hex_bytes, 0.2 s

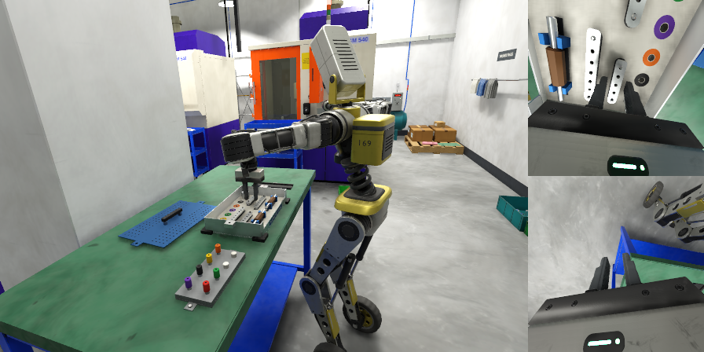R 348 331 1549, 0 100 0, 9 0 -100, 24. L -76 439 1048, 0 100 0, -94 0 33, 31. Base. Camera 478, -2 32 95, 100 5 0

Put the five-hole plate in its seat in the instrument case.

800800800800800800C7E800800800800800800B7E800800800
